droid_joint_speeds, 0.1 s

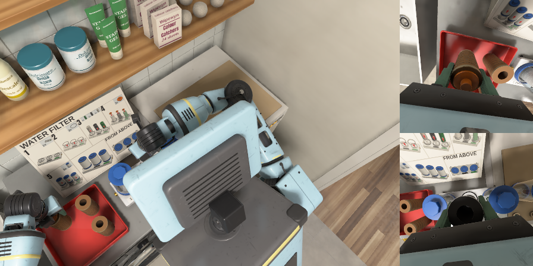R joints 136 15 -89 101 -92 90 -98, 496 3 243, 38 3 -92, 7 -100 0, 55. L joints 134 61 -104 97 99 -91 34, 510 382 150, 0 0 -100, -1 -100 0, 56. Torso joints 416. Base. Camera 85 157 1164, 31 -34 -89, -66 -75 6

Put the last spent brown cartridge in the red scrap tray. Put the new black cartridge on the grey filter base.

[-0.35, 0.00, -0.27, 0.20, -0.45, -0.31, 0.07, 0.59, -0.01, 0.00, 0.00, -0.01, 0.00, 0.00, -0.01, 0.59, 0.000, 0.000, 0.000, 0.00]
